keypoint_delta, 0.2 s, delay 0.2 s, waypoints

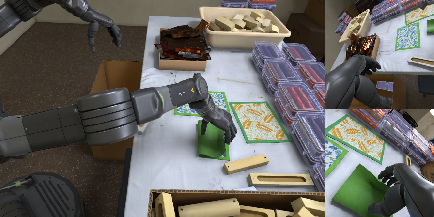R 208 592 515, 0 100 2, 99 0 -11, 67, tips 15 6 125, 21 88 126, 4 87 126, -13 85 123, -30 86 110. L -187 385 726, 2 100 -4, -84 -1 -54, 77, tips 15 -2 125, 21 -93 126, 4 -95 125, -12 -92 122, -27 -94 107. Camera 636, 3 68 73, 100 -4 0

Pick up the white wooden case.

R467446499495500501504500501t500499499i500501499m500502499r501504499l503504499 L542550494513501516501498458t500484500i500508500m500506500r500503500l500503502
